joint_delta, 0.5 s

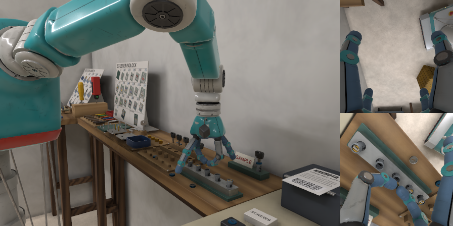R joints 58 106 -80 117 94 -61 -48, 324 -507 45, 0 -1 -100, 30 95 -1, 3, tips 0 -8 111, 86 0 116, 0 9 111, -87 0 116. L joints 70 126 -63 123 -65 86 -49, 269 502 236, 0 0 -100, 42 -91 0, 126, tips 0 73 123, 73 0 123, 0 -73 123, -73 0 123. Torso joints 404. Base. Camera -240 -864 294, 75 64 -18, 65 -76 0

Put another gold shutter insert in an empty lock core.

R503464501444555441454497t500502498i500500500m500496497r500500500 L500501500500500500499500t500500500i500500499 B500500500
